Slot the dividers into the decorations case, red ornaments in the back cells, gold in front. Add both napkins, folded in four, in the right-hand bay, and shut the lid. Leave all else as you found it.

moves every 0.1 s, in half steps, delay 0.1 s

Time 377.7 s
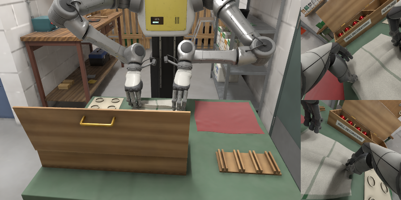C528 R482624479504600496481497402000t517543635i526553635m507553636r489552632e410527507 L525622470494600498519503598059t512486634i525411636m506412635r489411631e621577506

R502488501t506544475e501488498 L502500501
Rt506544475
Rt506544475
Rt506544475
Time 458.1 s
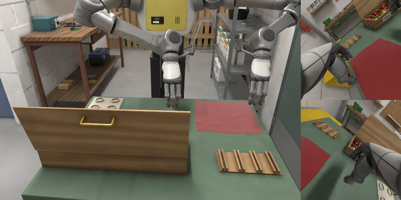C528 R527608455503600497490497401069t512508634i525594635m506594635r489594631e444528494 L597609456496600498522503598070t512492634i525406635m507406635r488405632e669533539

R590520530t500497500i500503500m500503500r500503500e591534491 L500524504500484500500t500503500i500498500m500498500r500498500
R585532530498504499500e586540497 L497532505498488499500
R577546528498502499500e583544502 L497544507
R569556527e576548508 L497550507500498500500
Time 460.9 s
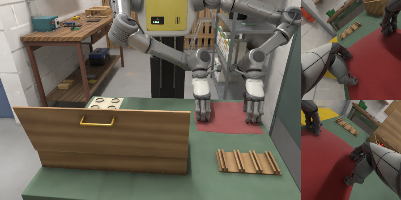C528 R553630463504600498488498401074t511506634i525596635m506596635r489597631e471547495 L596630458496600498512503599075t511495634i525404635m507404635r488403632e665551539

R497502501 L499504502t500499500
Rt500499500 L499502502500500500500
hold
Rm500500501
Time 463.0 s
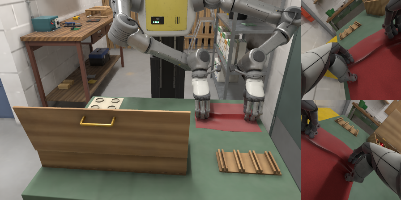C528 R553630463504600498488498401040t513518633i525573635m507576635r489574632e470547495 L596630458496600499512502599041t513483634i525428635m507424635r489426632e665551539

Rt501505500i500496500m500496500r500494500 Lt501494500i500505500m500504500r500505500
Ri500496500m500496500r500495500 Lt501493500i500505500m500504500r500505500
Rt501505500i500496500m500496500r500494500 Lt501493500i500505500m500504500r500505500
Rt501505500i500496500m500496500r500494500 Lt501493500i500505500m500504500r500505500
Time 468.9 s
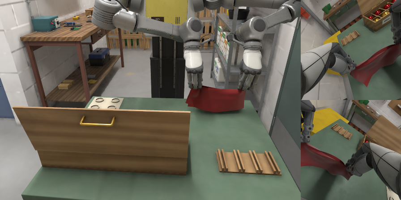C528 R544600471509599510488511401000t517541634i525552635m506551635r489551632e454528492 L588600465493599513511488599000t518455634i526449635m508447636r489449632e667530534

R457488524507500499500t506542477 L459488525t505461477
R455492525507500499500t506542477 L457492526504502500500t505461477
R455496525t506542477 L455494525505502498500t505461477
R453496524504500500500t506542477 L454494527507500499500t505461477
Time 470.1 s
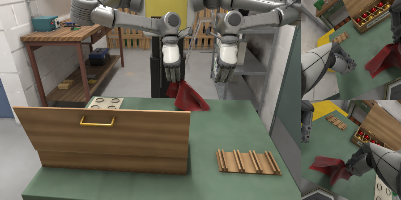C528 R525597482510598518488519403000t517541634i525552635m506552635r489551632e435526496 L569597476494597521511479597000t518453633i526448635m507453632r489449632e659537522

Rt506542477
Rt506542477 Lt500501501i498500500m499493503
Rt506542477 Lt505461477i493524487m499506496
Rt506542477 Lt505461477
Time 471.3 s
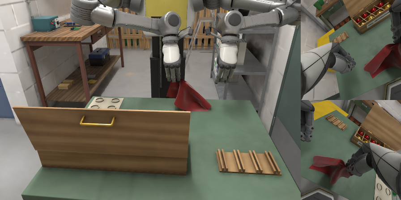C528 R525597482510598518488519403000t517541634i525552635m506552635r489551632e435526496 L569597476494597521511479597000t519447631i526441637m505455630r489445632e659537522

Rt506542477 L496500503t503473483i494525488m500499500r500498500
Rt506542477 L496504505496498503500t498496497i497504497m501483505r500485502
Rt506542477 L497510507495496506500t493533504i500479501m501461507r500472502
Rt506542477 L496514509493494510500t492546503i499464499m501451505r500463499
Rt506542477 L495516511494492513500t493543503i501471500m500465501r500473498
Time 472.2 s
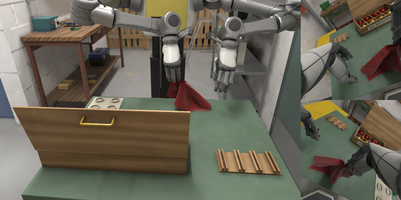C528 R525597482510598518488519403000t517541634i525552635m506552635r489551632e435526496 L567603478481597513506488599074t511494634i525404635m506403635r489403631e662548531

Rt506542477 L494520513494492513500
Rt506542477 L495518511491492514500
Rt506542477 L494518513491492514500
Rt506542477 L492518512492494512500
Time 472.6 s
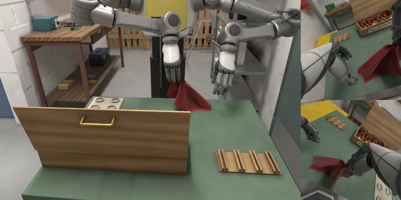C528 R525597482510598518488519403000t517541634i525552635m506552635r489551632e435526496 L566607480471595507501493600075t511495634i525403635m506403635r489403632e663555538

Rt506542477 L492520512494492513500
Rt506542477 L495520511494492513500
Rt506542477 L494520513492492512500
Rt506542477 L494516513492492512500
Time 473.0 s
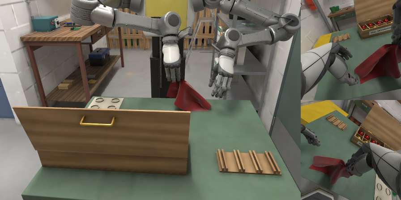C528 R525597482510598518488519403000t517541634i525552635m506552635r489551632e434526496 L565611482462593501496497600075t511495634i525403635m506403635r489403632e663562545

Rt506542477 L495512511496494509500
Rt506542477 L495510506497496505500
Rt506542477 L492512503
Rt506542477 L491516500499500502500
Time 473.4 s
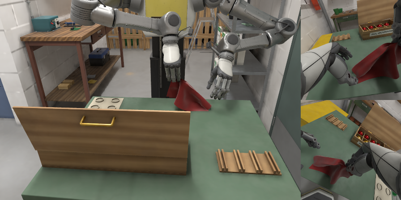C528 R525597482510598518488519403000t517541634i525552635m506552635r489551632e434526496 L563614483457590497492500600075t511495634i525403635m506403635r489403632e663567549

Rt506542477 L488522501
Rt506542477 L486526502
Rt506542477 L484528501
Rt506542477 L484528501e485524495
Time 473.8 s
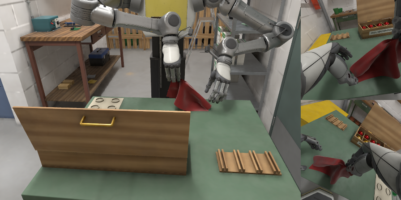C528 R525597482510598518488519403000t517541634i525552635m506552635r489551632e435526496 L561619483457590497492500600075t511495634i525403635m506403635r489403632e660572550

Rt506542477 L484528501e485522495
Rt506542477 L486524502
Rt506542477 L488518501
Rt506542477 L492512503
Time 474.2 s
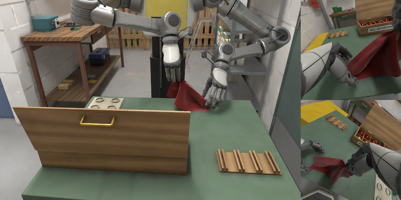C528 R525597482510598518488519403000t517541634i525552635m506552635r489551632e435526496 L558624482457590497493500600075t511495634i525403635m506403635r489403632e658575549

Rt506542477
Rt506542477
Rt506542477
Rt506542477
Rt506542477 L497498501496500498500
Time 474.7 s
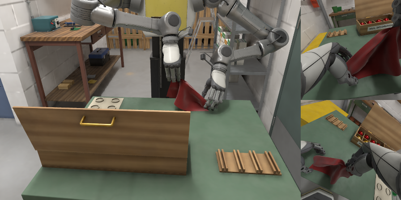C528 R525597482510598518488519403000t517541634i525552635m506552635r489551632e435526496 L558626482457590497492500600075t511495634i525403635m506403635r489403632e657577550

Rt506542477 L496498503492500498500
Rt506542477 L495498506485500499500
Rt506542477 L492498507479500499500
Rt506542477 L494500508477500498500
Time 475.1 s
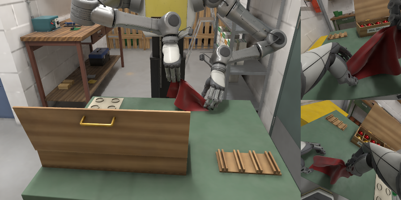C528 R525597482510598518488519403000t517541634i525552635m506552635r489551632e435526496 L557626482458590488493510599075t511495634i525403635m506403635r489403632e655581554

Rt506542477 L495502506480500499500
Rt506542477 L496502505487500500500
Rt506542477 L496500505494500499500
Rt506542477
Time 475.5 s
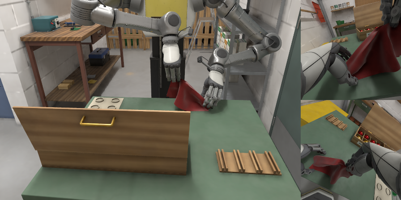C528 R525597482510598518488519403000t517541634i525552635m506552635r489551632e435526496 L556626483458588479493520598075t511495634i525403635m506403635r489403632e654585559

Rt506542477
Rt506542477 Lt501495500i500504500m500503500r500502500
Rt506542477 Lt501493500i500506500m500505500r500504500
Rt506542477 Li500506500r500505500
Rt506542477 Lt501495500i500506500m500505500r500505500
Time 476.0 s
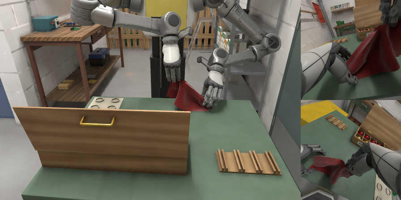C528 R525597482510598518488519403000t517541634i525552635m506552635r489551632e435526496 L556626483458588479493520598065t512489634i525409635m506407635r489406632e654585559

Rt506542477 Lt501495500i500506500m500505500r500505500
Rt506542477 Li500505500m500505500r500505500
Rt506542477 Lt501496500i500505500m500505500r500505500
Rt506542477 Lt501496500i500505500m500505500r500505500
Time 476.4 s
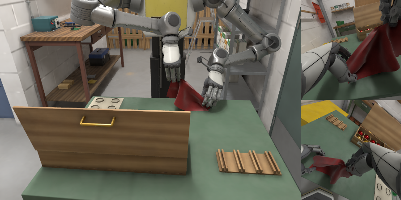C528 R525597482510598518488519403000t517541634i525552635m506552635r489551632e435526496 L556626483458588479493520598054t513484634i525415635m506413635r489413632e654585559

Rt506542477 Li500505500m500505500r500505500
Rt506542477 Lt500497500i500505500m500505500r500505500
Rt506542477 Lt500497500i500505500m500505500r500505500
Rt506542477 Li500505500m500505500r500505500
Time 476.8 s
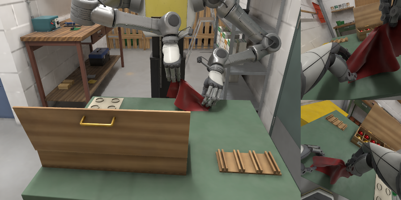C528 R525597482510598518488519403000t517541634i525552635m506552635r489551632e435526496 L556626483458588479493520598044t514480634i525421635m506419635r489419632e654585559

Rt506542477 Lt500497500i500505500m500505500r500506500
Rt506542477 Lt500497500i500505500m500504500r500506500
Rt506542477 Lt500497500i500505500m500504500r500506500
Rt506542477 Lt501497500i500505500m500504500r500506500
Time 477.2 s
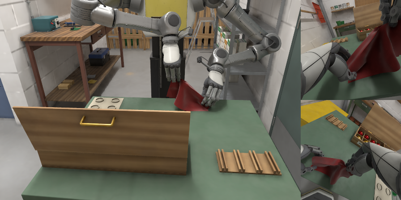C528 R525597482510598518488519403000t517541634i525552635m506552635r489551632e435526496 L556626483458588479493520598035t514477634i525427635m506425635r489426632e654585559

Rt506542477 Lt500497500i500505500m500504500r500506500
Rt506542477 Lt501497500i500505500m500504500r500506500
Rt506542477 Lt500497500i500505500m500504500r500506500
Rt506542477 Lt501496500i500505500m500504500r500506500
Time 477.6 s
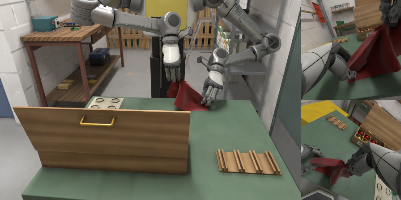C528 R525597482510598518488519403000t517541634i525552635m506552635r489551632e435526496 L556626483458588479493520598026t515474634i525434635m506430635r489433632e654585559

Rt506542477 Li500505500m500504500r500506500
Rt506542477 Lt501496500i500505500m500504500r500506500
Rt506542477 Lt501496501i500505500m500505500r500506500
Rt506542477 Li500505500m500505500r500506500
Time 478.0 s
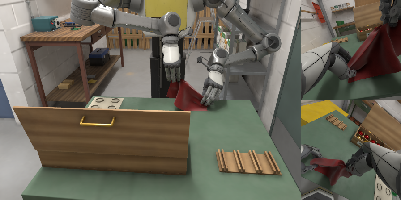C528 R525597482510598518488519403000t517541634i525552635m506552635r489551632e435526496 L556626483458588479493520598016t515470634i525439636m506435635r489441632e654585559

Rt506542477 Lt501496500i500505500m500505500r500506500
Rt506542477 Lt501494500i500506500m500505500r500506499
Rt506542477 Lt501494500i500506499m500505500
Rt506542477 Lt501495500i499505499m500505500
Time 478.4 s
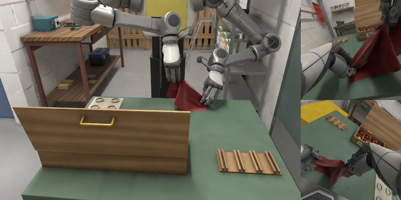C528 R525597482510598518488519403000t517541634i525552635m506552635r489551632e435526496 L556626483458588479493520598004t516464634i525446636m506441635r489448631e654585559

Rt506542477 Lt501494500m500505500r500501500
Rt506542477 Lt501494500m500505500
Rt506542477 Lt501494500m500505500
Rt506542477 Lt501493499
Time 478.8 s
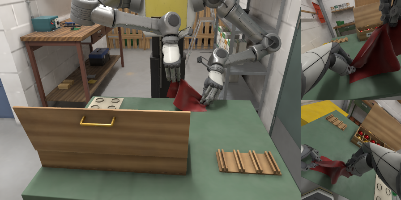C528 R525597482510598518488519403000t517541634i525552635m506552635r489551632e435526496 L556626483458588479493520598000t517461635i525447635m506446636r489449631e654585559

Rt506542477 Lt501493498i499503499m500502499
Rt506542477 Lt503476491i497512495m500507496
Rt506542477 Lt505461481i494521490m499512493
Rt506542477 Lt506455475i493525487m499514492
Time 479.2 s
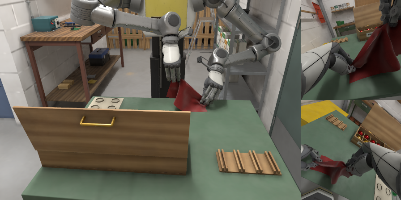C528 R525597482510598518488519403000t517541634i525552635m506552635r489551632e435526496 L556626483458588479493520598000t517459635i525447635m507446636r489449631e654585559

Rt506542477 Lt506455475
Rt506542477 Lt506456475
Rt506542477 Lt506457476
Rt506542477 Lt506459476
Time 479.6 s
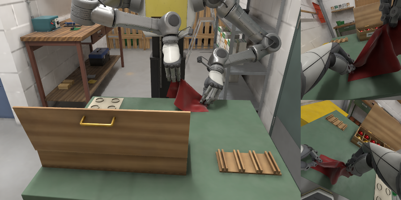C528 R525597482510598518488519403000t517541634i525552635m506552635r489551632e435526496 L556626483458588479493520598000t518456634i526445636m504448635r489449631e654585559

Rt506542477 Lt506459476
Rt506542477 Lt506459476
Rt506542477 Lt506460476
Rt506542477 Lt506460476
Rt506542477 Lt506460477
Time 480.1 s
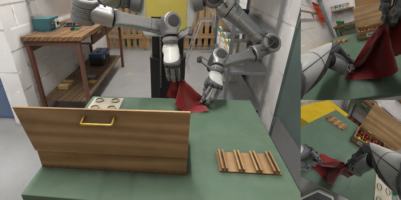C528 R525597482510598518488519403000t517541634i525552635m506552635r489551632e435526496 L556626483458588479493520598000t518455634i526445636m504448635r489449631e654585559

Rt506542477 Lt506460477
Rt506542477i492476487 Lt506460477
Rt506542477 Lt506460477
Rt506542477 L500496500t506460477
Rt506542477 L506488496504500497500t506460477
Rt506542477 L510478494510502494500t506460477
Rt506542477 L515470492516504490500t506460477e522448442
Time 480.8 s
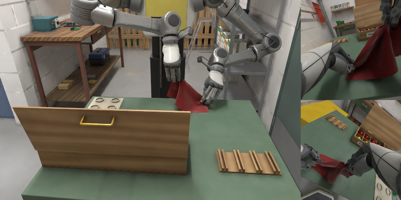C528 R525597482510598518488519403000t517541634i526552635m506552635r489551632e435526496 L557625482459589481493518598000t518455634i526445636m504448635r489449631e655582556

Rt506542477 L519466489518506486500t505460477e523436433
Rt506542477 L519462489519506485500t505460477e520434436
Rt506542477 L518460491519506485500t505460477e514434438
Rt506542477 L516460490518506486500t505460477
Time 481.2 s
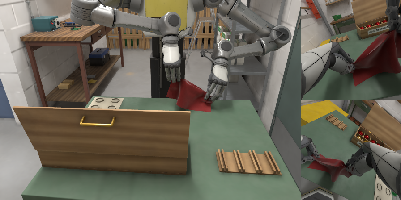C528 R525597482510598518488519403000t517541634i526552635m506552635r489551632e435526496 L561619480466594492497508600000t518455634i526445636m504448635r489449631e658572547

Rt506542477 L514460489516508485500t505460477
Rt506542477 L511458490516508485500t505460477
Rt506542477 L509456491517508484500t505460477
Rt506542477 L507456490514510485500t505460477
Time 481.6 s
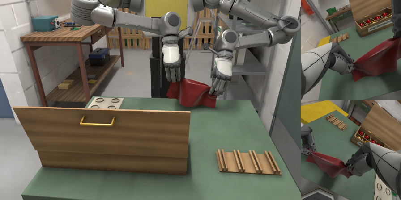C528 R525597482510598518488519403000t517541634i526552635m506552635r489551632e435526496 L565611478477597506503494600000t518454634i526445636m504448635r489449631e660557533

Rt506542477 L505456489513510486500t505461477
Rt506542477 L504456491513510486500t505461477
Rt506542477 L501458494511510486500t505461477
Rt506542477 L500468496508508488500t505461477
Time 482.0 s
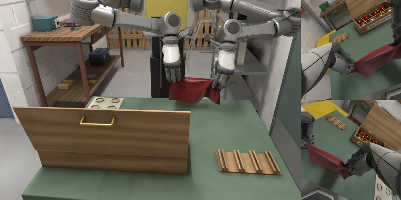C528 R525597482510598518488519403000t517541634i526552635m506552635r489551632e435526496 L567602476488598517509484598000t518454634i526445636m504448635r489449631e659547525

Rt506542477 L499478497505506494500t505461477
Rt506542477 Lt505461477
Rt506542477 Lt505461477
Rt506542477 L499498502t505461477
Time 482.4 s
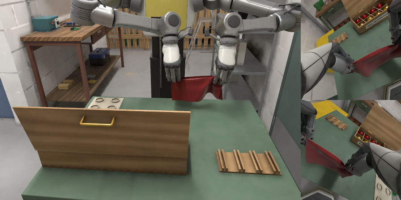C528 R525597482510598518488519403000t517541634i526552635m506552635r489551632e435526496 L567599476492598521512480597000t518454634i526444636m504448635r489449631e658544523

Rt506542477 Lt505461477
Rt506542477 Lt505461477
Rt506542477 Lt505461477
Rt506542477 Lt505461477
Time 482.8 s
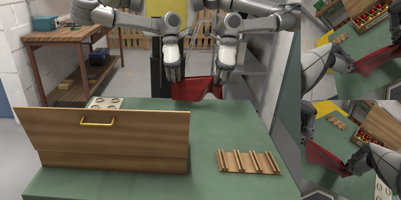C528 R525597482510598518488519403000t517541634i526552635m506552635r489551632e435526496 L568599476492598521512480597000t518454634i526444636m504448635r489449631e658544523

Rt506542477 Lt505461477
Rt506542477 Lt505461477
Rt506542477 Lt505461477
R492500503t506542477 L494498504501500498500t505461477
R479502503500502500500t506542477 L480502506500500496500t505461477
R459504502t506542477e468496511 L460506505499500493500t505461477
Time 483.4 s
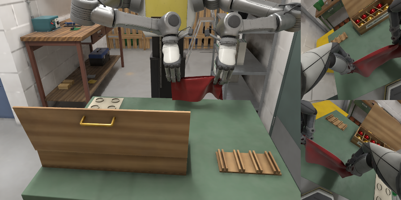C528 R524598482510598518488519403000t517541634i526552635m506552635r489551632e433526496 L567599476493598521512480597000t518454634i526444636m504448635r489449631e657545521

R437508503t506542477e443498521 L437510507t505461477
R420512506501500498500t506542477e425500531 L419514507t505461477
R408514511t506542477e415502539 L409516509t505461477e424548437
R406512510t506542477e414500545 L407516508t505461477e418546440
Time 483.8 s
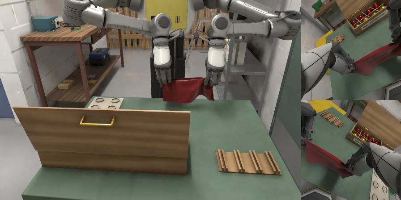C528 R511600482511598518488520403000t517541634i526552635m506552635r489551632e418526503 L553602477495598521511480597000t518454634i526444636m504448635r489449631e644555510

R411512510t506542477e419496548 L410514508t505461477
R418514509t506542477e431500547 L418516509t505461477
R431512509t506542477 L431516509t505461477
R448512506t506542477 L448514506t505461477
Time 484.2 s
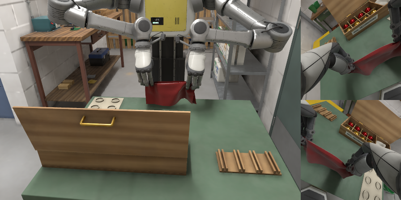C528 R493603484511598519488520403000t517541634i526552635m506552635r489551632e403526513 L535605478496598521511480597000t518454634i526444636m504448635r489449631e627563501

R468514502t506542477 L468516502t505461477
R482514496t506542477 L485516495t505461477
R493512488t506542477 L493516488t505461477
R497512479t506542477 L499514479t505461477
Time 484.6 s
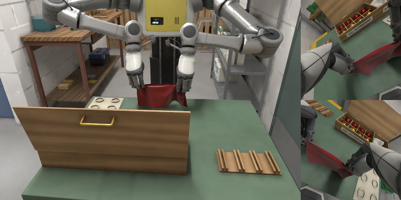C528 R486606483511598519488520403000t517541634i526552635m506552635r489551632e399527516 L529609478496598521511480597000t518454634i526444636m504448635r489449631e623566500

R498512472t506542477 L500510473t505461477
R497512470t506542477 L497508470t505461477
R496512467502500501500t506542477 L495510469502500501500t505461477
R495512464t506542477e511494490 L496512467t505461477
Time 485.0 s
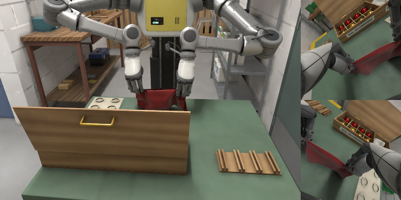C528 R485609477511598519488521403000t517541634i526552635m506552635r489551632e400528515 L528611472496598521511480597000t518454634i526444636m504448635r489449631e621566499

R496512462t506542477 L496512467502500501500t505461477
R496514462503500499500t506542477 L497512465503500499500t505461477
R496518462t506541477 L497516465503500499500t505461477
R494518462503500499500t506541477 L497516465503500499500t505461477
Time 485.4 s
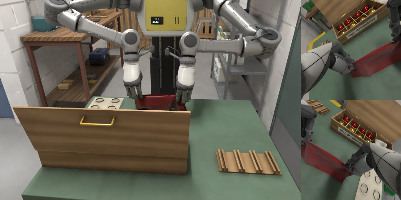C528 R484612469511597522488523403000t517541634i526552635m506552635r489551632e402528513 L527615464496597524511477597000t518454634i526444636m504448635r489449631e619566498

R496522462504500500500t506542477 L498520468504500500500t505461477
R495524464504502500500t506542477 L498520468504500500500t505461477e486496491
R495526464504502500500t506541477 L498524468504500500500t505461477e485498490
R496528467504500500500t506541477 L497522470504500500500t505461477e482500491
